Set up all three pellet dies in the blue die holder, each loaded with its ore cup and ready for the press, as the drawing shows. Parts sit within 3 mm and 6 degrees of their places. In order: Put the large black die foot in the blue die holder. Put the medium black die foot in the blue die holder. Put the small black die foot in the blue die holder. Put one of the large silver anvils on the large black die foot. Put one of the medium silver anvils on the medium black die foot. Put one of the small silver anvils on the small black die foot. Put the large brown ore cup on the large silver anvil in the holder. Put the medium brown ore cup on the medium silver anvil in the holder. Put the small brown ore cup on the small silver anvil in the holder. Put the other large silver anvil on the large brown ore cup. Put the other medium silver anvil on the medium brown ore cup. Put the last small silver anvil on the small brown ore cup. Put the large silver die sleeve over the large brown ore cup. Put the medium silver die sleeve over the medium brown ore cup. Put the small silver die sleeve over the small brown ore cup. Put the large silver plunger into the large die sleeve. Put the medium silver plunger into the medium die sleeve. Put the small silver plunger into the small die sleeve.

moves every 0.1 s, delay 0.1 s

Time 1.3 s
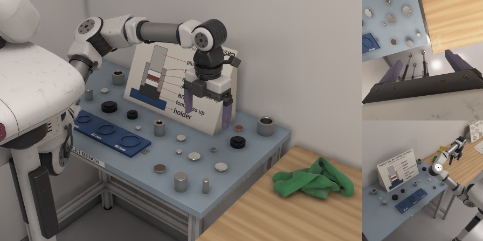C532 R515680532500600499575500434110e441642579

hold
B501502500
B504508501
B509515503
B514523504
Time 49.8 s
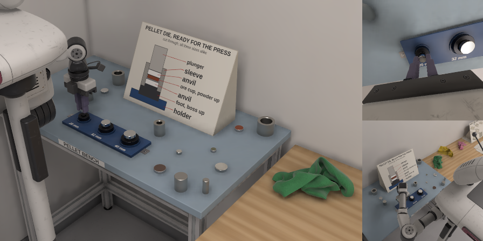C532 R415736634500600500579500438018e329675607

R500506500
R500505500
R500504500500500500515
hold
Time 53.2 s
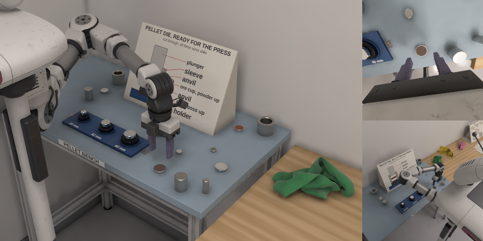C532 R484732566500600500579500438055e425660633

hold
hold
R497519501
R495537501
R496537500
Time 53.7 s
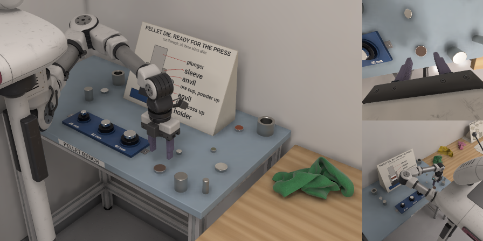C532 R483737566500600500579500438055e425664633

R498524500
R499514500
R500509500500500500479
R500505500
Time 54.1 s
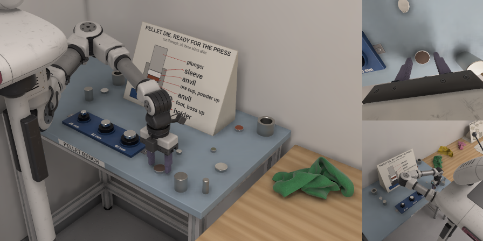C532 R482747566500600500579500438055e427668634

R500502500
hold
hold
hold
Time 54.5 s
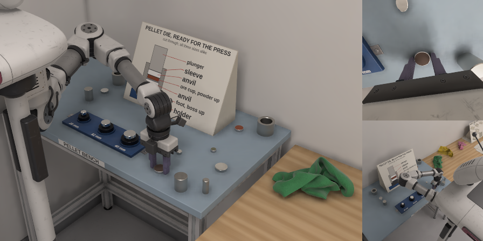C532 R482747566500600500579500438038e427668634

R500491500
R498480502500500500494
R493469509
R486464518
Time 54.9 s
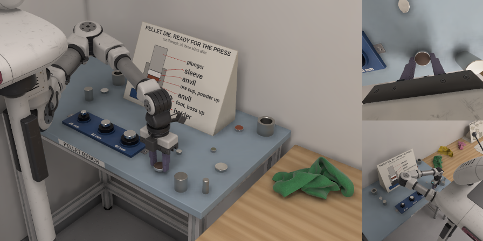C532 R482742567500600500579500438038e423664634

R479469529
R473480537
R469491541
R468497542
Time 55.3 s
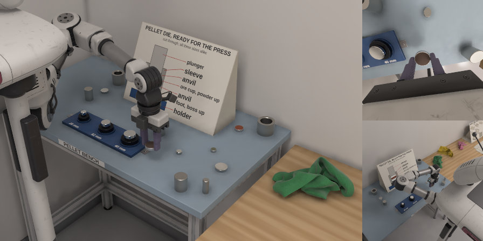C532 R471731582501600500579499438038e400660637

R468501542
R470503541
R476506532
R484507521500500501500
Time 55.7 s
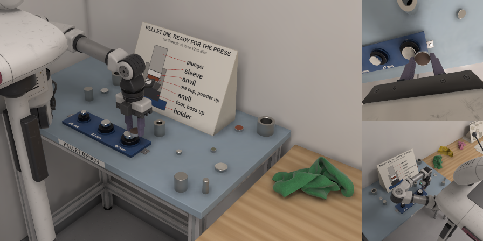C532 R460731596501600500579499438038e377663635

R492505510
hold
hold
hold
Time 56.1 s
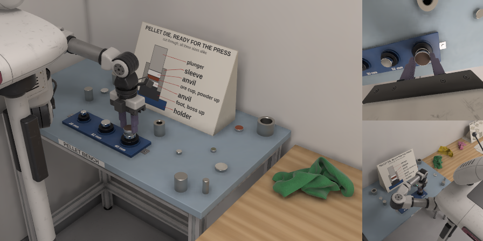C532 R457733600500600500578500438038e374664634

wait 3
R500503500
R500506500
R500507500
R500506500
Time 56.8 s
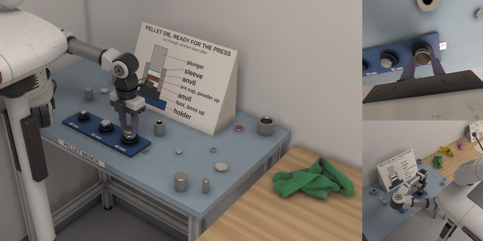C532 R457735600500600500578500438038e375665635

R500505500
R500504500500500500515
hold
hold
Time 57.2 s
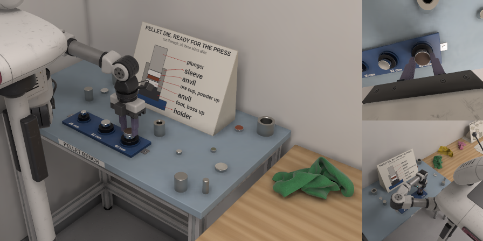C532 R457736600500600500578500438038e375665635

hold
hold
hold
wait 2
R501490500
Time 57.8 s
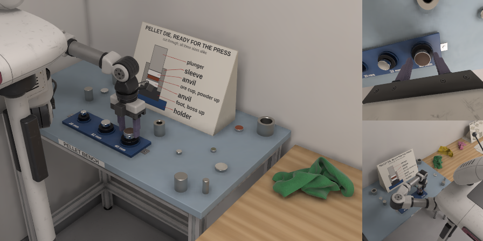C532 R457736600500600500578500438053e375665635

R505480499501498500500
R519476499502492499500
R534480499502486498494
R543488499502483498500
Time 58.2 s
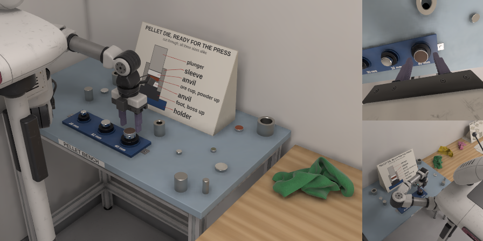C532 R462729600501600501583500444053e382660635

R545495499503482498500
R545499499503481498500
R545500500504481498500
R544500500504482498500
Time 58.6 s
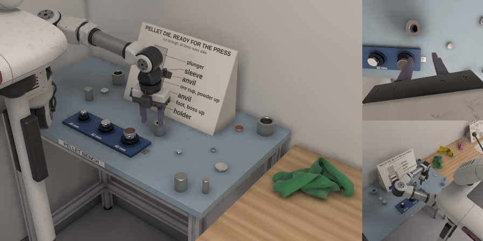C532 R483727600502600506596500472047e403656636

R543500500504482499500
R543500501503482499500
R544500501503482499500
R544500503504482499500
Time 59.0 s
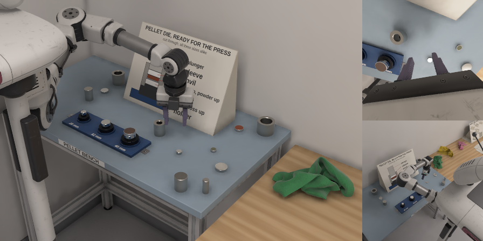C532 R502727600500599511600501498047e422655632

R543499504504482499500
R542499507504482499500
R541499510503482500500
R540500514503482500500
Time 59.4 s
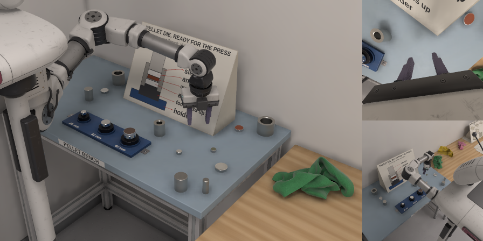C532 R517727602496599515598500521047e439656625

R539500518504482500500
R538500523503485500500
R538501527502489500500
R538504532502494501500
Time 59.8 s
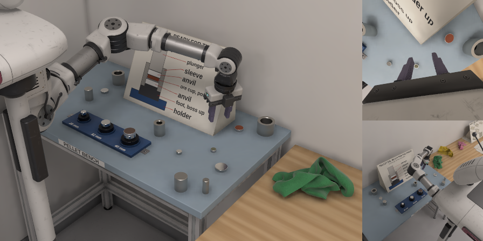C532 R536727611491598518589500545047e454660617

R537507533501498500500
R529511527
R518513518
R508509509
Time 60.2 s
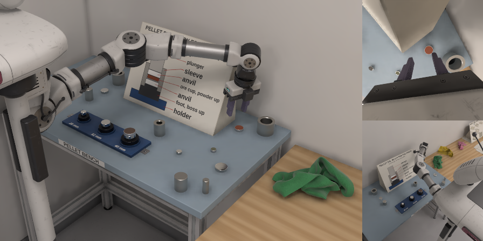C532 R548730621490598518588500547047e465668608

hold
hold
hold
hold
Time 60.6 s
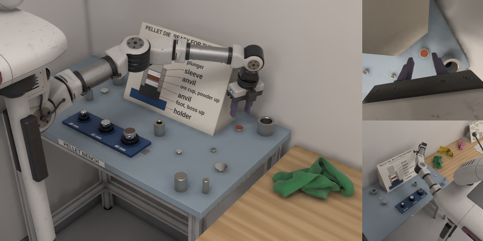C532 R549732623491598518588500547047e465668608

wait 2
R501500500
hold
R501500499
hold
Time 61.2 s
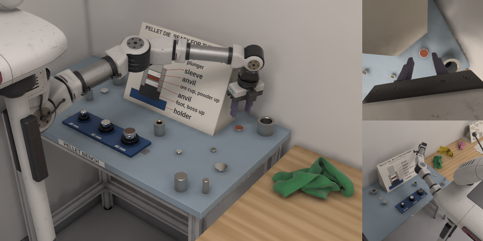C532 R550732623491598518588500547047e465668608

hold
hold
R501520502
R501537503
R501537502
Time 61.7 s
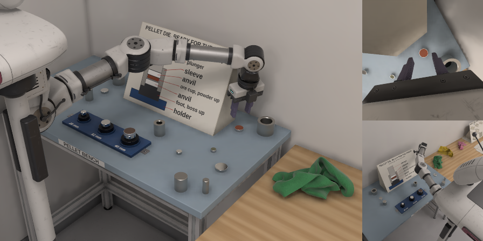C532 R550737623491598518588500547047e466672608

R501524501
R500514500
R500509500500500500479
R500505500
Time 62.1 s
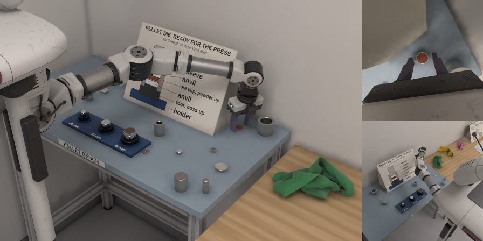C532 R550747623491598518588500547047e467676608

hold
R500501500
hold
hold
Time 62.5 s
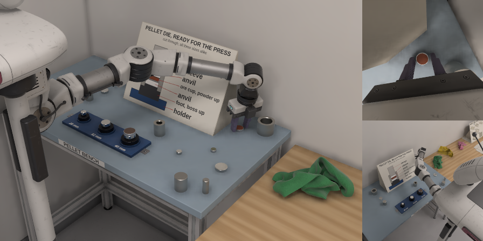C532 R550747623491598518588500547030e467677608

hold
hold
R500500500500500500495
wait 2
R499489499500500500504
R497476496
R491465485500497500500
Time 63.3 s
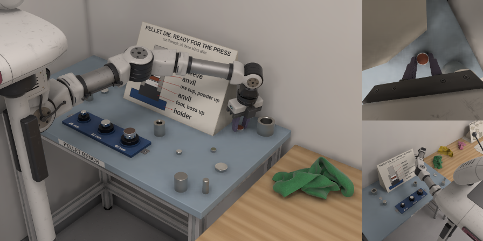C532 R550743623491598518588500547030e466674609

R483464474500494500500
R473472466500493500500
R463482465500492500500
R454492472500491500500
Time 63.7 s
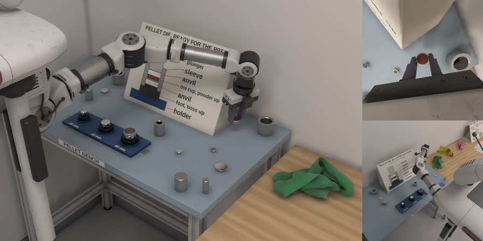C532 R539731610490598518584499555030e457663615

R447497482499490501500
R443500492499490501500
R442500499499491500500
R442500503499491500500
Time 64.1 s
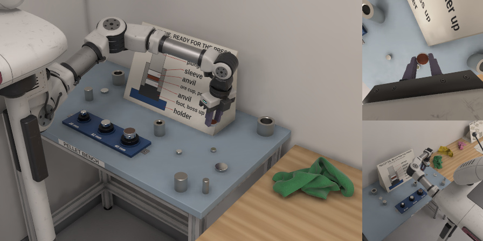C532 R516730606487598517576499565030e440656625

R442501505499490501500
R442501506499490501500e450502519
R442501507499490501500e447506518
R442500508500490501500e446501513
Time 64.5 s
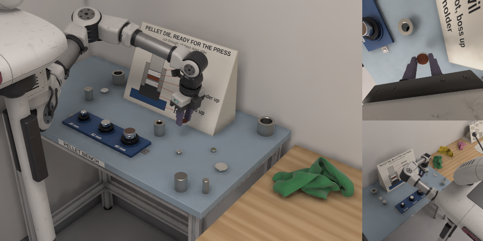C532 R495730608485598514567499574030e419655633

R442500509500491501500
R442500509500491500500
R442500509499491500500
R442501509499490501500e439511500
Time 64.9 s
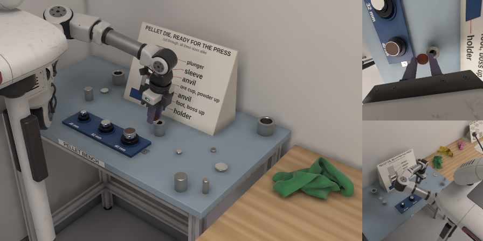C532 R471730611484598512557499582030e395653634

R442501510500490501500e438517497
R442502510500490501500
R444503509500491501500
R455505507500493500500
